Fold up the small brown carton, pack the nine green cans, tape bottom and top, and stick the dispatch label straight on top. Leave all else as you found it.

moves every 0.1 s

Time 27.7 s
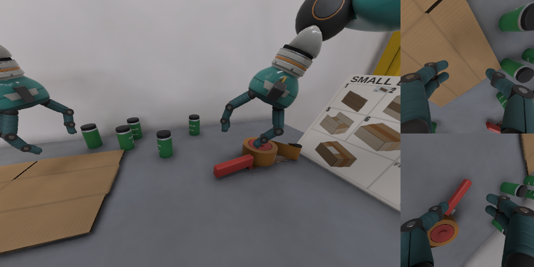C526 R524536326462592513414460533065t500458645i512541647m488541647e604476272 L403541331506599515540484590065t500542645i512459646m488459646e373465255 E500526

R456516506510479487500 L472502528507472498500
R463512505509483489500 L476502524506476499500
R473509504507488492500 L483502517505482499500
R486505502504494496500 L491500509503491500500
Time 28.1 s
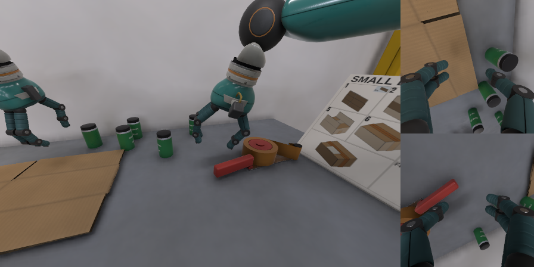C526 R507542329475595517404474503065t500458645i512541647m488541647e587476281 L392542341502597525503475597065t500542645i512459646m488459646e374467256 E500526

R496502500502498499500
hold
R501500500
hold
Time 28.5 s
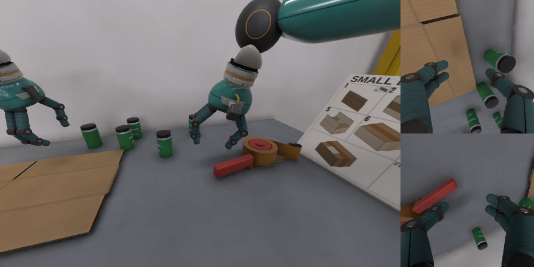C526 R507542329475595518403474502065t500458645i512541647m488541647e586476282 L392542342501597525503475597065t500542645i512459646m488459646e374467257 E500526

B500503504
B500509510
B499516517
B498523523
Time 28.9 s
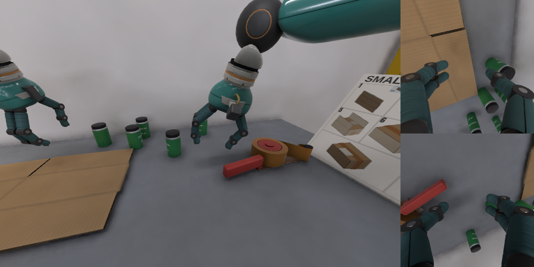C526 R507542329475595518404474503065t500458645i512541647m488541647e586476282 L392541342501597525503475597065t500542645i512459646m488459646e373467256 E500526

B498528528
B498531532
B497532535
B497533537
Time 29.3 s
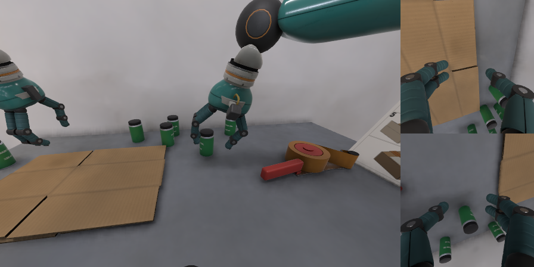C526 R507542329475595518403474503065t500458645i512541647m488541647e589476281 L392542342501597525503475597065t500542645i512459646m488459646e377467258 E500526

B497533536
B498532534
B498529530
B498525526
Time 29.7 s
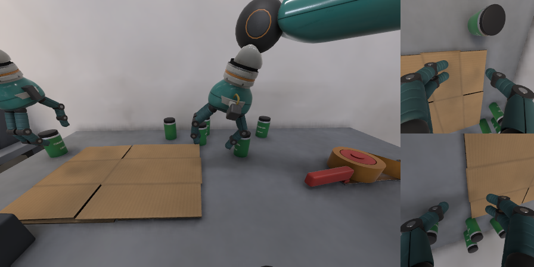C526 R507542329475595518403474503065t500458645i512541647m488541647e589476281 L392542342501597525503474597065t500542645i512459646m488459646e376467258 E500526

L501500500 B499519521
B499513514
B500506507
hold
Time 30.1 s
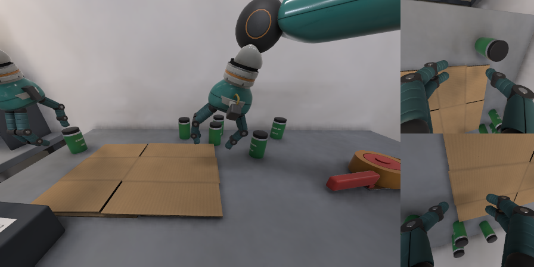C526 R507542329475595518403474503065t500458645i512541647m488541647e586476282 L392542342501597526503474597065t500542645i512459646m488459646e374467257 E500526

hold
hold
hold
R499502500 L499503499
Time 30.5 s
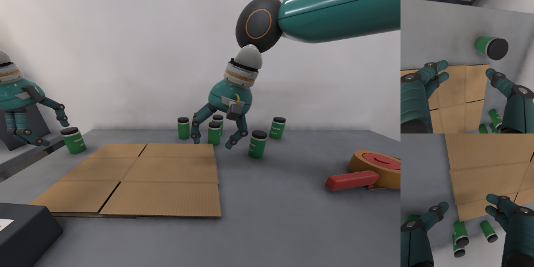C526 R507542329475595518403474503065t500458645i512541647m488541647e586476282 L392542342501597526503474597065t500542645i512459646m488459646e374467257 E500526

R500516501500499500500 L500516498500499500500
R500531501 L500530496
R499536501500499500500 L500536496500499500500
R498532502500499500500 L500533497
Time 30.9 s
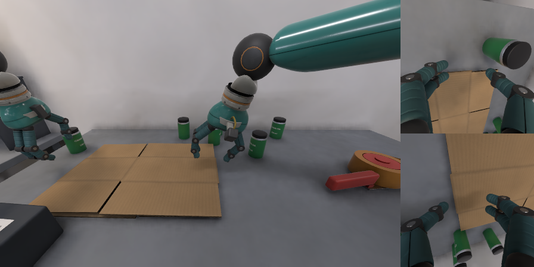C526 R506554329475595518403474501065t500458645i512541647m488541647e585483282 L392554340501597525502475597065t500542645i512459646m488459646e374472257 E500526

R498530501 L501529498500499500500
R497526500 L501526499
R498519499 L501519500
R499512500 L500512500
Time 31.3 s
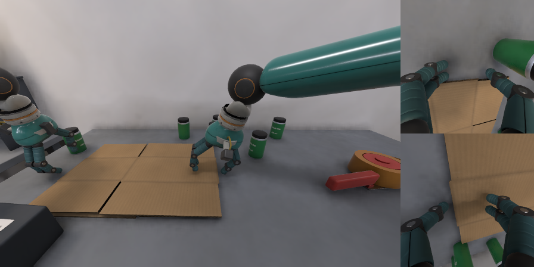C526 R505564329475595517403474501065t500458645i512541647m488541647e582489281 L392564340500597525501475597065t500542645i512459646m488459646e376478259 E500526

L500505500
R501502500
hold
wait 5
Rt500498501 L501500501
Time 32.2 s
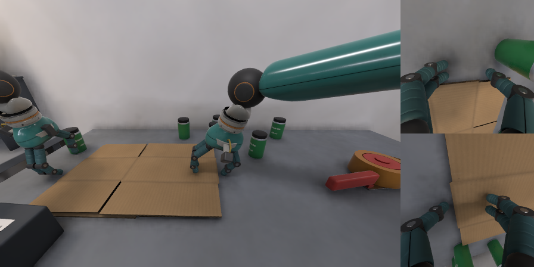C526 R506565329475595517403474501065t500459645i512541647m488541647e582490281 L392565340500597525501475597065t500542645i512459646m488459646e376479259 E500526

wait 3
R500501500 L500502500
Rt500497500 L500503500
hold
L500503500
hold
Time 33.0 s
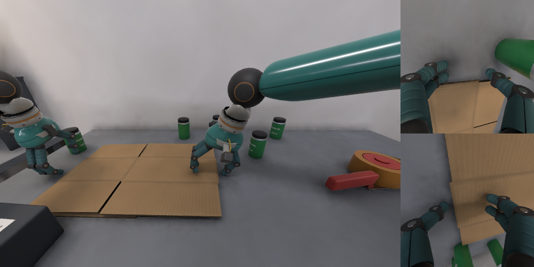C526 R506565329475595518403474501065t500458646i512541647m488541647e582490281 L392565340500597525501475597065t500542645i512460646m488460646e377479259 E500526

hold
R497500500 L502501500i500499500
R494499500 L503499500m500499501
R491499500 L504498500
R489499500 L505499500
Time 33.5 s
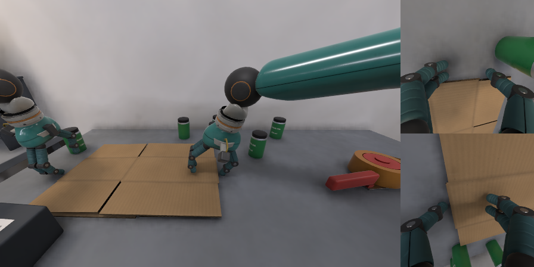C526 R504565329475595517403474501068t500456646i512541647m488541647e580490282 L394565340500597525501475597066t500542645i512459646m488459647e377479259 E500526

R488499500 L505499500
R489499501t500502500e490497503 L505500500
R492500500
R496500500t500504500 Lm500501499
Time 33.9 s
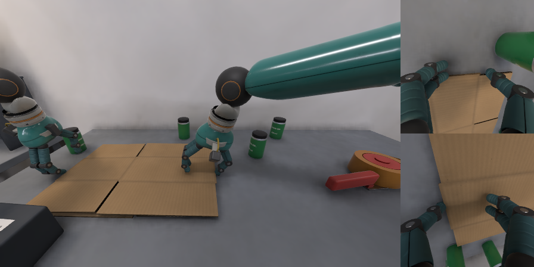C526 R500565329475595518403475501070t500453646i512541647m488541647e576490283 L395565340500597525501475597066t500542645i512459646m488459647e377479259 E500526

Rt500506500
Rt500507500
R497499500t500508500 L502500501
R495495500t500509499
R492490500t500509499
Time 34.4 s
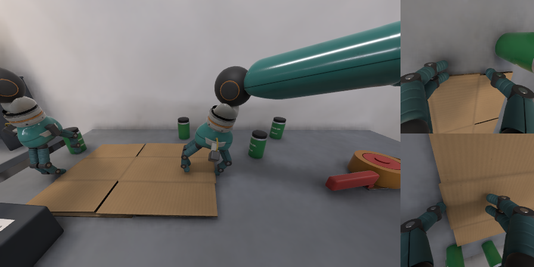C526 R499564330476595517403475501070t500454646i512541647m488541647e576489283 L395565340500597525502475597065t500542645i512459646m488460646e377479259 E500526

R491482499500499500500t500510499
R491475499t500511499 L504501500m500499501
R489466500500500500500 L507501500
R486461499t500513499 L510501501m500498501
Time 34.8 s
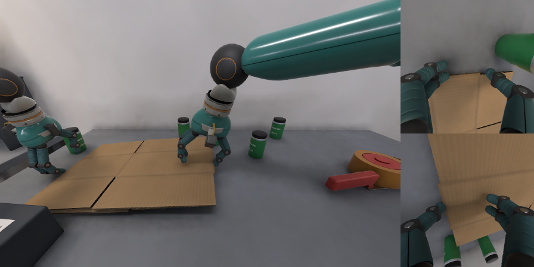C526 R498554330477596518403477501071t500453645i512541647m488541647e575484284 L394565340499597525502475597065t500542645i512459646m488461646e377478259 E500526

R483457499500499501500t500515500 L514501501500499496500
R479457499t500517500 L518501501500499493500m500497501
R473458498500499502500t500520500e483477506 L523500501501499488500
R470462497500499503500t500524499e482479505 L527499501501499482500
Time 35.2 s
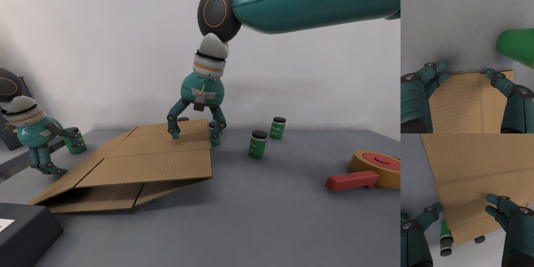C526 R493538330479596518402478501076t500447645i512541647m488541647e571474286 L396565340503597525502475597065t500542645i512459646m488459647e376479259 E500526

R480471499500499506500t500522498 L523499501500498478500
R485482498499499511500t500519498 L523498502500498475500
R477494498499500516500 L523497502500499475500
R464501500500500517500t500507499 L516495502500498477500m500501499
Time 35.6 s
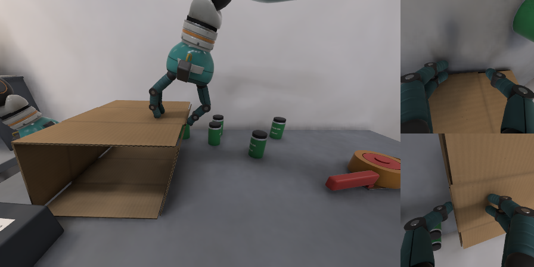C526 R483526330465592518407464501056t500469644i512545646m488541647e570472287 L406564339536590524493477597066t500542645i512459646m488457647e375485256 E500526

R457508499500500514500t500502500i500496500 L507491502500498480500
R457513499500500510500t500499501i500492500 L497485501500499483500
R468514499t500496501i500489500 L486475502m500501499
R479510499500500500500t500494501 L477467501
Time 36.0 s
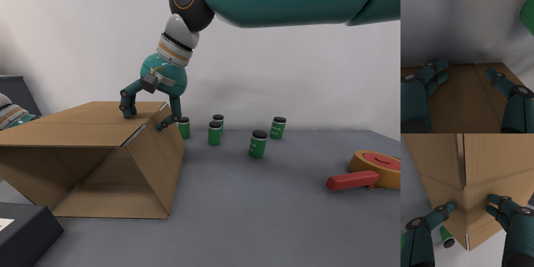C526 R466529330452586518413451501056t500469645i512543646m488541647e562479287 L406557340555580525487479597066t500542645i512459646m488458646e375488254 E500526

R485506500501500498500t500492501i500496500 L473463501m500501500
R485508500500500497500t500492501 L471466500499500501500
R486508500500500496500t500493501 L466467501499500502500
R489506500500499496500t500495500i500497500e482495500 L462468500501500502500
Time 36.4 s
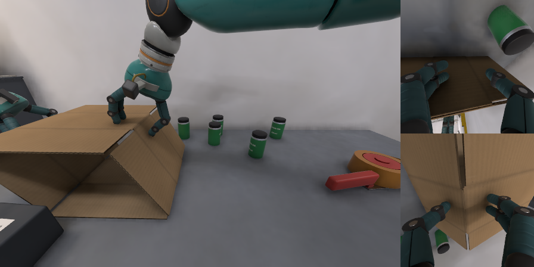C526 R460532330455588518411454501064t500460646i512542646m488541647e553479287 L393542340554581525487479597066t500542645i512459646m488459646e373481254 E500526

R492505499500499497500 L468476492509504500500
R493505499500500498500 L477485484516507499500
R495504499i500496501 L484491482520509499500
Ri500495500 L490493484522510499500
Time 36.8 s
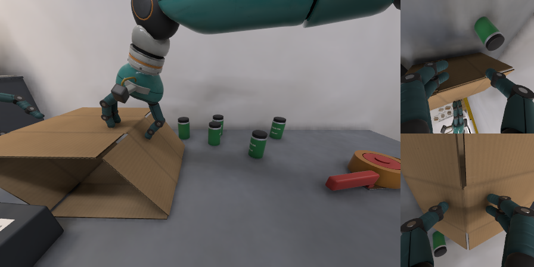C526 R456533329457589517410457501067t500458646i512542647m488541647e549478287 L382534335557574536495459591066t500542645i512459646m488459646e366478243 E500526

R505496501501500501500 L502500490521509498500
R511492501500501504500 L514506496521509497500
R515490502499504508500 L522511499519509497500
R517491503498507512500 L525514499517508498500
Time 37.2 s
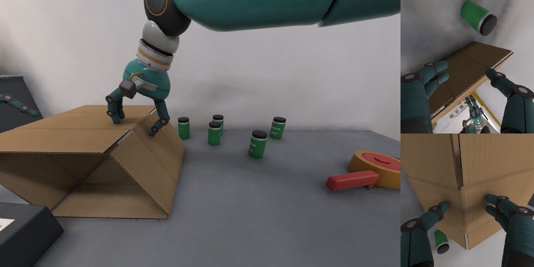C526 R460530330452586518413451503065t500457646i512538646m488541647e556479287 L386535333565559548505433574066t500542645i512459646m488459646e362483233 E500526

R518492503498511516500i500501500 L528515500516507498500e501518492
R519493503497513518500t500501500i500502500 L529515499514506498500
R521495503496514519500i500503500 L527516499511505499500
R521499504496514519500 L523516499508504499500
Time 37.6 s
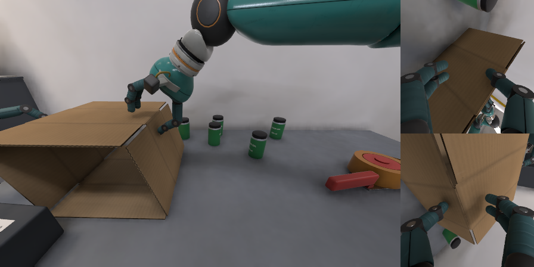C526 R469527331436572526430431520065t500458645i512539646m488541647e573486284 L398541333571547553510419558066t500542645i512459646m488459646e363491231 E500526

R521501504497514518500 L520514500507503499500
R521502503497515518500 L519514500505502499500
R519504502496515518500 L516510500503502499500
R517505502496514518500 L513506499502501500500
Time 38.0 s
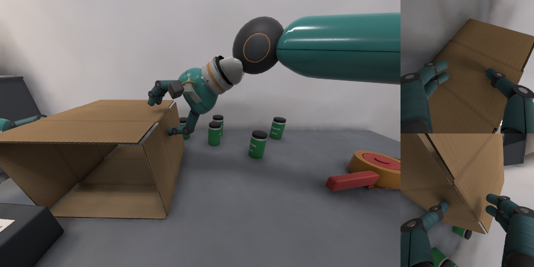C526 R477527333426555538458417537066t500458645i512541646m488541647e587498276 L407547333574541554511415551066t500542645i512459646m488459646e365498231 E500526

R515506502497514518500 L511503500
R514508501497515518500 L510501499
R512512498496515519500 L510501500
R510517495496514518500 L509501500
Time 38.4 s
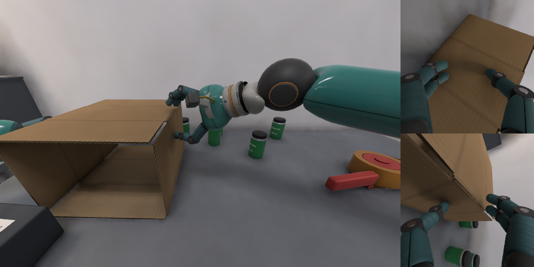C526 R485530333423537552490412547064t500459645i512541646m488541647e593516263 L410547333573541555511414550067t500543645i512459646m488459646e365499230 E500526

R507524494498511515500 L507501500
R505529496499508510500 L506500499
R503532498499505505500t500497500
R500535499499502502500i500495500 L505500500t500499501m500499501
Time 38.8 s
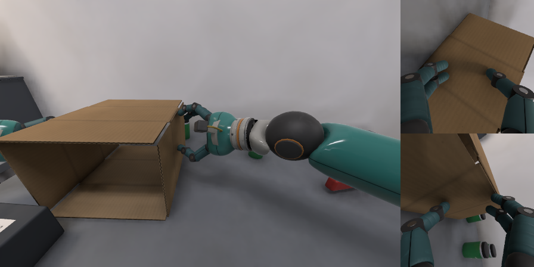C526 R488539332425526561510413549067t500460645i512549646m488541647e591531250 L411547332573541554511414550066t500542645i512459646m488459646e365498230 E500526

R495524500i500492500 L508501501
R490510500 L510500500
Ri500493501 L511500500
Rt500496502i500492501
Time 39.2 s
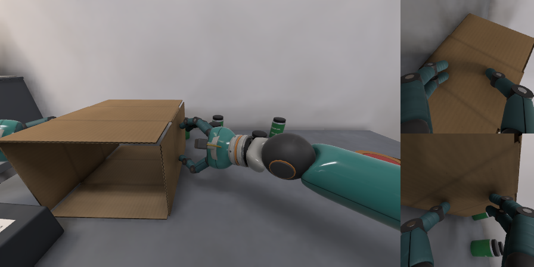C526 R489547332426526562511414549065t500461644i512546646m488541647e589533248 L412547333572542555511414550066t500541646i512459646m488458646e365498230 E500526

R490502499i500490501
Rt500494502 Lt500501500
R489500500i500488500 L511499500m500501501
R490489500t500493501i500488500 L510488500
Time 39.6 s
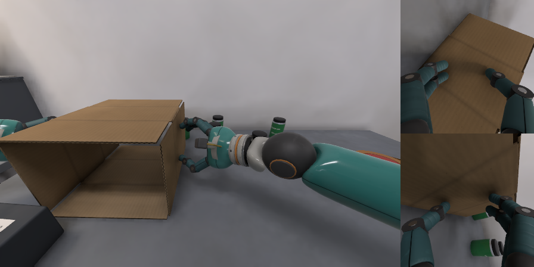C526 R489546332426526562511414550065t500460646i512544647m488541647e589533248 L412547332572542555511414550065t500541646i512459646m488458647e365498230 E500526

R490475499t500493501i500488500 L510473500
R490460499499498500500t500495500i500490500 L509459501498502498500t500503500
R491452499496498501500t500503500i500498500m500498500 L510454500495503498500
R495454499490497502500t500509499i500499500m500495499 L514456499490503497500m500502500
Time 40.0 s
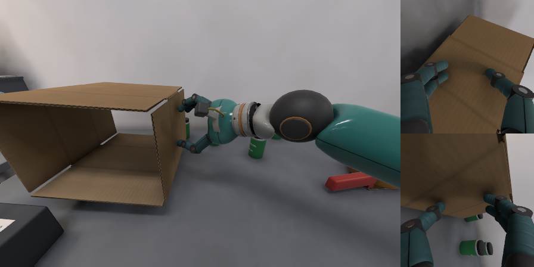C526 R489530332426530560510416554069t500453646i512537646m488540647e591529252 L412530333573544552511417555066t500541645i512459646m488458647e362487230 E500526

R499459497486496503500t500514499i500498500m500493499 L518461499485504497500t500503500m500502500
R507466495483496503500t500512499 L525468497482504496500
R514473493481496503500t500509500i500496500m500498500 L532475494481504496500
R522477491481496503500t500504500i500497500m500502500 L540479491480504496500t500502501
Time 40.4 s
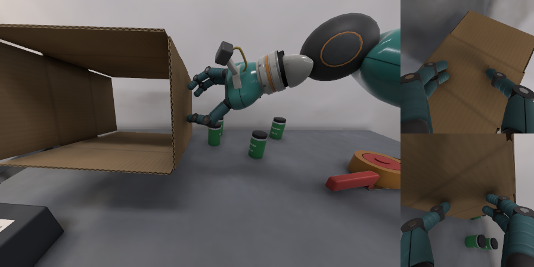C526 R497518330422541548510433574059t500462645i512540646m488535646e600515260 L420517331577553536510434574066t500542645i512459646m488459646e362476236 E500526

R528479489482496503500t500501500i500498500 L545481490480503496500
R532482488482496504500t500499500i500498500m500504500 L550484488481503496500m500501501
R535484488483496504500i500499500 L552486487481503495500
R536487487483497504500t500498501 L554488487481503495500
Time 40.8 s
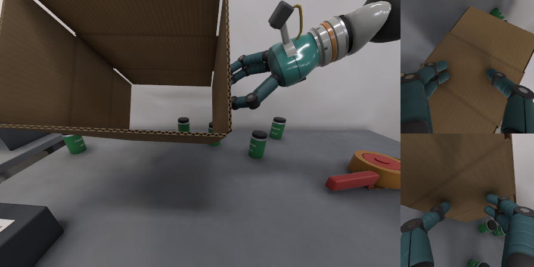C526 R515511325419548533510456589061t500461645i512540646m488538646e612504256 L438511325581556519509456589066t500543646i512459646m488460646e366473243 E500526

R536489487484497503500i500500501m500502501 L554490487482502496500
R536491487485497504500 L554492486483502496500e514497524
R536492487485498504500t500498501 L555493486483501496500m500500501
R537494487484498504500 L555495486482501496500t500501500
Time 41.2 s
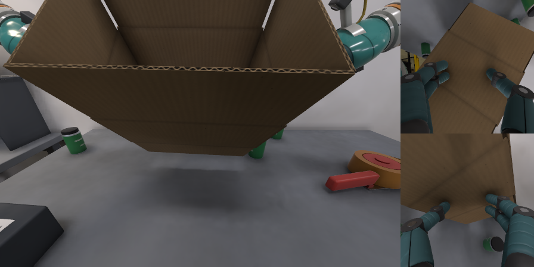C526 R534508319416551519509479597062t500461645i512540646m488540647e621499248 L458508320583555504509479597067t500543646i512459646m488460646e371471252 E500526

R537494487484498504500 L555496486482501495500
R536497488484498504500 L555498486482501495500m500499501
R536499488484499505500e509491489 L554499485481500495500t500500501
R535501488483499505500 L553502485480500496500
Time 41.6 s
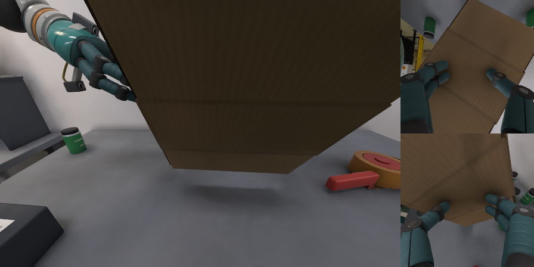C526 R552508314414550507509502600062t500460645i512539646m488540647e626495241 L475507315586550492509501600067t500543645i512459646m488460646e378474261 E500526

R533502489482499505500 L551504486480500496500m500498501
R527506490481500504500 L546507488480499495500t500499500
R521509492482500504500 L540508490480499495500
R513513494482500505500 L532514491479499496500
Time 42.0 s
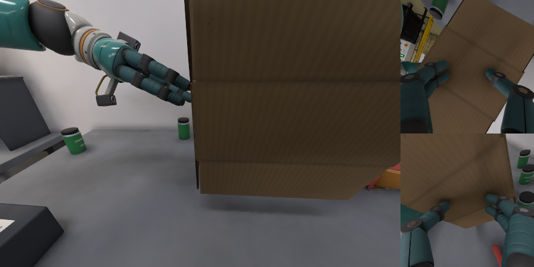C526 R568510310411545494509530595062t500460645i512539646m488540647e628493240 L491510310589541480508529595066t500542645i512459646m488459646e387480269 E500526

R507520497483500504500 L525522493480498496500
R499530499487500503500 L518531495485498497500
R493535500492500502500 L512536497490499498500
R491532500 L509531497
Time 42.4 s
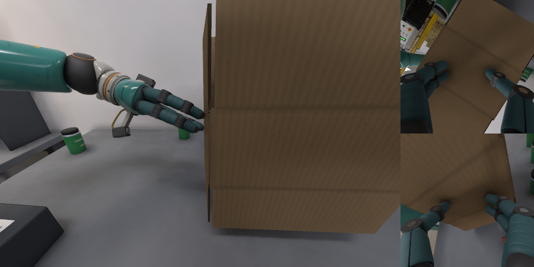C526 R572524308409539485508550586062t500460645i512539646m488540647e624499242 L495524309591532474507550586066t500542645i512459646m488459646e392490270 E500526

R490525500500500501500 L509524497
R490521500 L509521497t500501501
R490519500 L509520498
R490512500 L509511498
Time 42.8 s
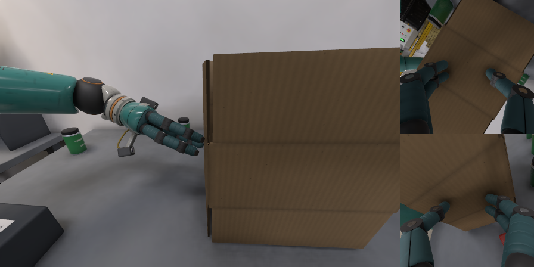C526 R572533308409539485508551586062t500460645i512539646m488540647e622503243 L495533309591532474507550586066t500542646i512459646m488459646e394496270 E500526

R490504500 L509503498
hold
hold
R496499500t500497501i500502501m500501500 L504498498t500510500i500492500m500489501
R503498501t500494501i500506501m500505500 L497497498t500521500i500483500m500478500
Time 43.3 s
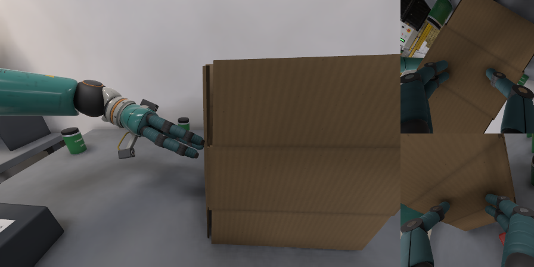C526 R572534308409539485508550586062t500460645i512539646m488540647e622504243 L495534308591532474508550586068t500543646i512458646m488458647e394497269 E500526

R515494501t500490500i500510500m500509499 L484494499t500531497i500477500m500471498
R525486500503499500500t500490500i500509500m500510500 L473490501t500531497i500478501m500471497
R525467500511494499500m500507500e509478501 L475483501505503502500t500514500m500484499
R519449500520489498500e511471501 L482479500510507503500t500502501i500490500m500495501
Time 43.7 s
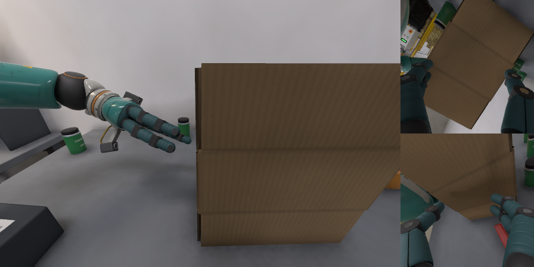C526 R581526308410540485505544590083t500449646i512549647m488550647e624499243 L487529308590533473509548588126t500578644i512431647m488424645e389493267 E500526

R510440500526488499500e510472500 L485478501512509503500t500497501i500495499m500502501
R501439499527487500500 L485481501511509503500
R491440499527487500500 L485483501512508504500
R483444500528488501500 L485485501512508504500
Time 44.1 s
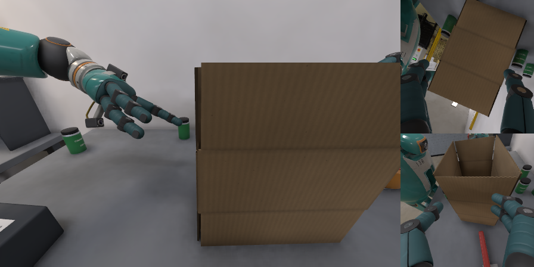C526 R582500308413548486487505599085t500448646i512550647m488551647e627488243 L480521308585543469518532593126t500575646i512426647m488426647e386485267 E500526

R476446502528488503500 L485486500512509503500
R472449503527487504500 L485488500512509503500
R467454504527487505500 L484489500512508504500
R463457504527488506500e489493519 L483489500512508504500
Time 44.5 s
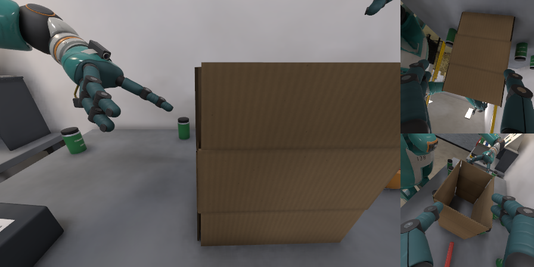C526 R572480309414549489471469590085t500448646i512550647m488551647e625483249 L474516308579552467528517594126t500575646i512426646m488426646e384478267 E500526

R461461505526487506500e486494521 L483489500511508503500
R460464506526487506500 L483490500512508503500
R459469508526487507500 L482491500512508504500
R459472509526486508500 L482490500512508504500e494484495
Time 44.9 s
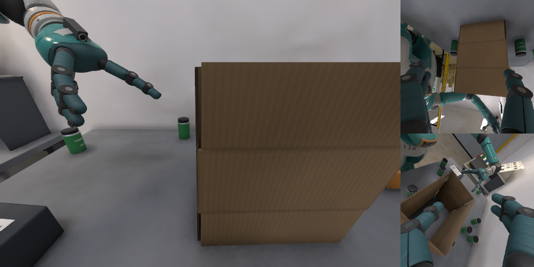C526 R554464312412546492460434563085t500448646i512550647m488551647e617481260 L466512308572562469538502592126t500575646i512426646m488426646e381473265 E500526

R459477509525485508500 L482490500512508503500
R460481509525485507500 L482490499511509503500
R461486510525485507500 L482489499512509504500
R463489510524484507500 L482489500512508504500
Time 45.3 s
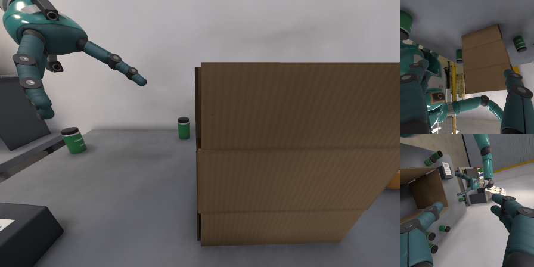C526 R534453316409540487458411518085t500448646i512550647m488551647e603481272 L457507308564572473552486584126t500575646i512426646m488426646e379467262 E500526

R465493510524484507500 L482489500512508503500
R466497509525484507500 L482489499512508503500
R469501509525483506500 L482489499512508504500
R471503508524483505500 L482488500512508504500
